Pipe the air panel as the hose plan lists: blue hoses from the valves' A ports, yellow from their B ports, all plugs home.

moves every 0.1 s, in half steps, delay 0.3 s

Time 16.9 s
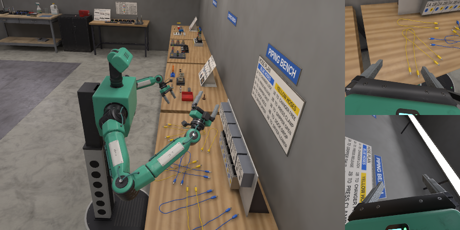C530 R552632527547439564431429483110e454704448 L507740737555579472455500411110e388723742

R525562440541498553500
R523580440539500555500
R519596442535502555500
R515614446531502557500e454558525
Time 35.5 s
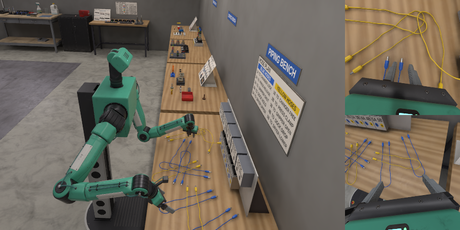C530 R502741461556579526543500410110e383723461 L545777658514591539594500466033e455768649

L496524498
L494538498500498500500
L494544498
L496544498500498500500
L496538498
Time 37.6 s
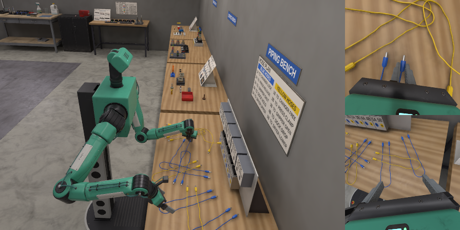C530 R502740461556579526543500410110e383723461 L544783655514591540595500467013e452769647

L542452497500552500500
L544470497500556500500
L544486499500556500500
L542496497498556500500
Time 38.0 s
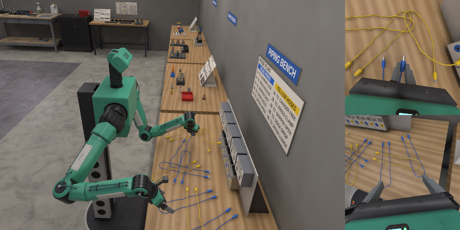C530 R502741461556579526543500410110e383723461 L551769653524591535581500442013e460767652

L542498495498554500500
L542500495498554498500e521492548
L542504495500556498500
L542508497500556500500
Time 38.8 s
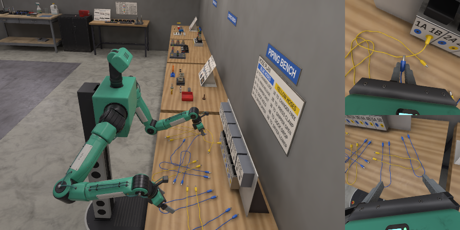C530 R502740462556579526543500410110e383723461 L570769651541591506513501401013e469764670

L566528499500506498500
L550520499
L536514499
L520508500500500500500
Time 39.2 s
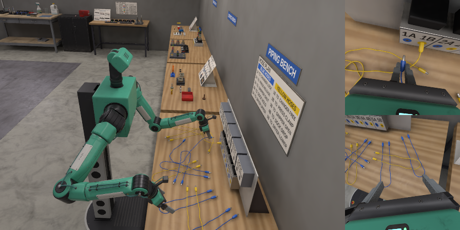C530 R502741461556579526543500410110e383723461 L584776650542591499498500400013e477759672

L508502500
hold
L498498502
hold
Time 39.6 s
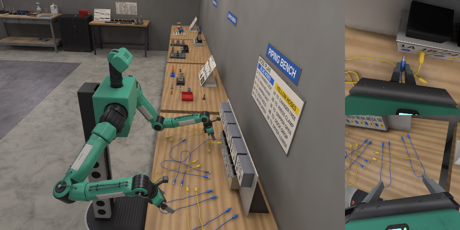C530 R502741461556579526543500410110e383723461 L590778650542591499498500400013e481757671

hold
hold
hold
hold
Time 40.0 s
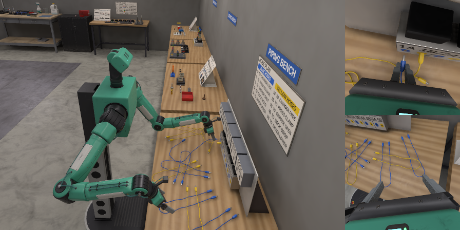C530 R502741461556579526543500410110e383723461 L590778650542591499498500400013e481757671

hold
L500498502
L504498500
L506498500
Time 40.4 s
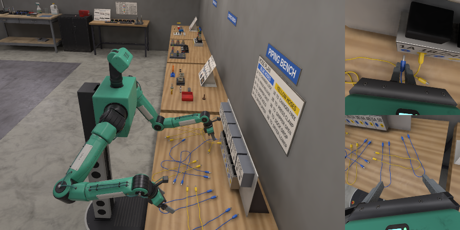C530 R502741461556579526543500410110e383723461 L590778650542591499498500400013e481757671

L508498500
L510498502
L510496502
L510496502
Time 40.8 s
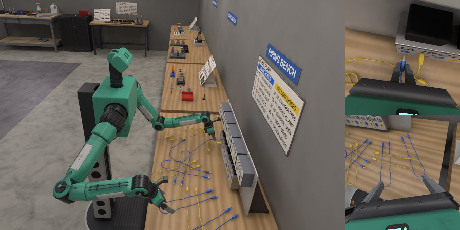C530 R502741461556579526543500410110e383723461 L592778650542591499498500400013e482756670

L508498502
L508500502
L508498502
L510500502
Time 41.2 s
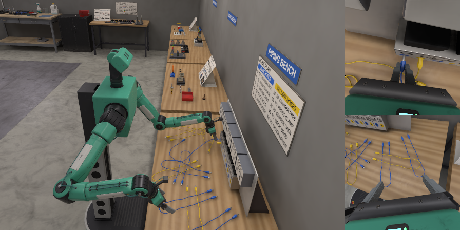C530 R502740461556579526543500410110e383723461 L594778650542591499498500400013e484755670

L512500502
L514500502
L512500502
L514500504
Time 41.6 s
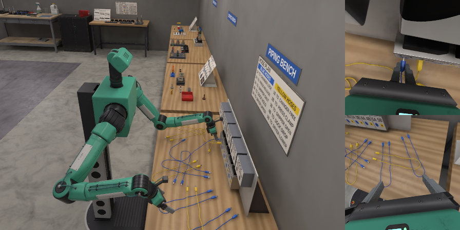C530 R502740461556579526543500410110e383723461 L596778650542591499498500400013e485754669

L518500504
L520500504
L518500502
L500500502
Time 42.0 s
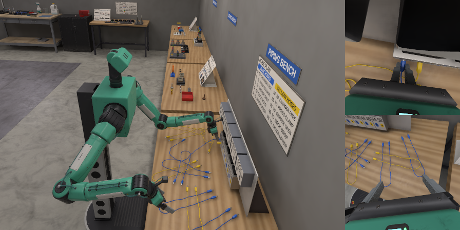C530 R501740461556579526543500410110e383723461 L597778650541591499497500400013e487752669

L500500502500500496500
hold
L500498502
hold
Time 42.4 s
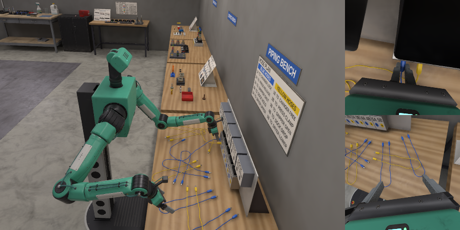C530 R502741461556579526543500410110e383723461 L598778650541591499498500400013e487752669

hold
R498498502500500500460 L502498502500500498520
R498498502500500500460
R498498502500500500460
R498498502500500500460 L498498502
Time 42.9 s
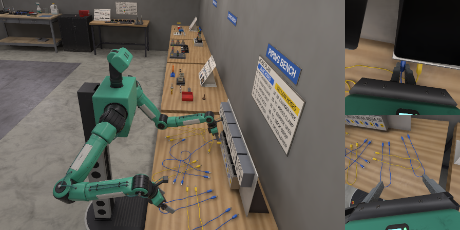C530 R502740461556579526543500410110e383723461 L598778650541591499498500400013e487752669

R498496502500500500471
hold
hold
R498498502
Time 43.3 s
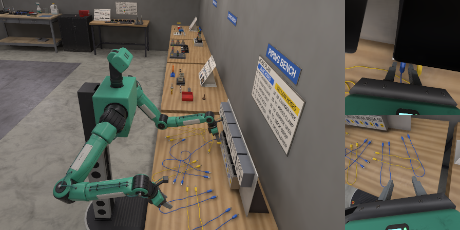C530 R502741461556579526543500410034e383723461 L598778650542591500498501400033e487752669

R502500510 L490494502
R510504522498504500500 L476486502
R521510538498506502500 L460476503
R533514553498510502500 L442466505
R545520569498512504500 L428460521498502498500
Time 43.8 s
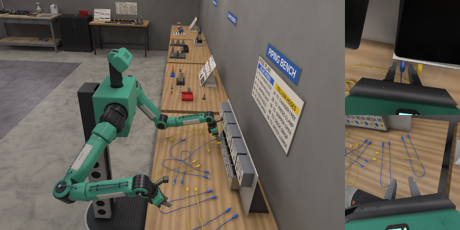C530 R502741463556579526542500409033e383723461 L597777650542591500498501400033e486754669

R553524585498514506500 L419458545498506496500
R560528595498516506500 L417462567500510496500
R564530601498518506500 L417466583500512496500
R560528593498516504500 L425472583500512496500
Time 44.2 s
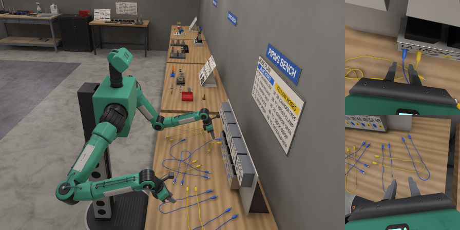C530 R511745475555581521535500406033e392721456 L584770652543590499497500400033e476759674

R551522583498514504500 L435476575500510496500
R545522573500512504500 L441478569498510496500
R547522573500512504500e595570532 L439478569498510496500
R554524585500514506500e603602560 L433476577498510494500
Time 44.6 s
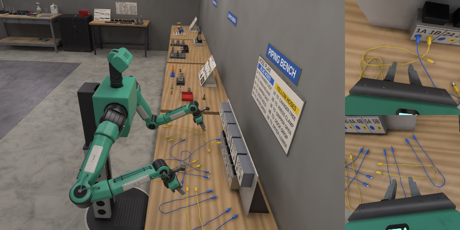C530 R524752495554584513524499403033e413717449 L568763668546589495488501401033e463763688

R558524597500516506500e613606578 L427472585498512494500
R562522601500516506500 L426470589498512494500
R564522603500516506500 L424470591500512494500
R564522605500518506500 L420470593500514494500e427488551
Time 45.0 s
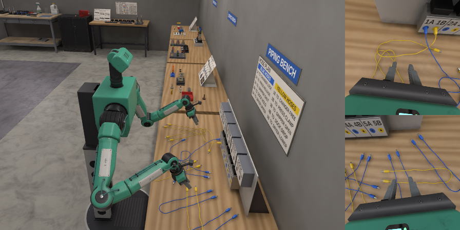C530 R534757511551586507514500401033e434735460 L554758683549586490481500402033e450764699

R564522605500518506500 L418470593498514494500
R562522603500516506500 L420470591496512494500
R560524595500516506500 L420470589498512494500
R551528583500514504500 L421472587498512494500e423470549
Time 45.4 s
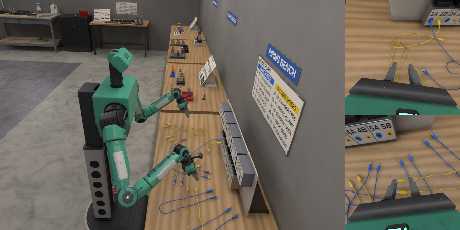C530 R550763536547588500499500400033e457749481 L536751705552584484470500404033e433762710

R541532567500512504500 L423472583498512496500e423464549
R531536551502510502500 L429472575498512496500
R523536534502506502500 L441476563498510496500e450476525
R514534520 L451480551498508496500e449468533
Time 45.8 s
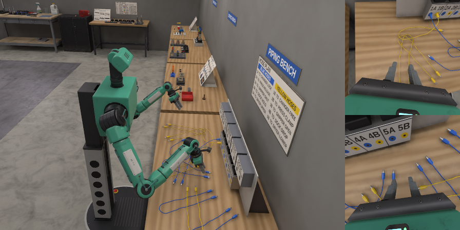C530 R561769555543590495489499401033e472753501 L519745723554581478462500407033e416757720

R506522508500502500500 L463484539500506498500e460472527
R500510504 L470488529e478486512
L480490518500502498500
R498498498
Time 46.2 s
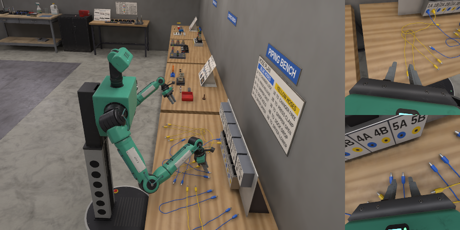C530 R565776560541591494486500401033e474755507 L509741734555579473457500410033e406751725

hold
hold
hold
hold
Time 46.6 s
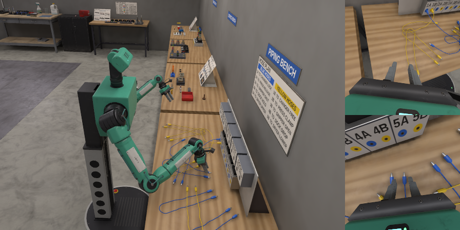C530 R565777560541591494485500401033e474755507 L506740737555579472455500411033e405750725

hold
R496498496 L496496496
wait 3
R498510498500504500500
R496524498500510500500
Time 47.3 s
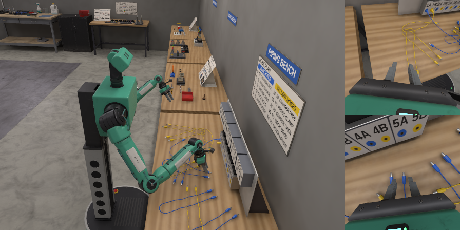C530 R565777560541591494485500401033e473755507 L506740737555579472455500411033e404750725

R496538498500512498500
R496546498500512498500
R496546496500510500500
R496536498500508500500 L498498496
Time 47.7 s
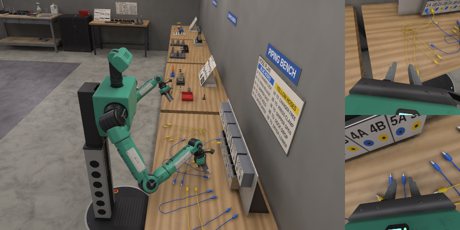C530 R564780560541591492481500402033e472756509 L506740737555579472455500411033e404750725

R498528498
R498520498 L498498498
hold
R498502498
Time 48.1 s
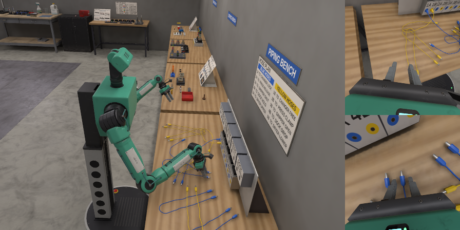C530 R564789560541591489474500403033e469759511 L506740737555579472455500411033e404750725

hold
hold
R498500498500502500467
hold
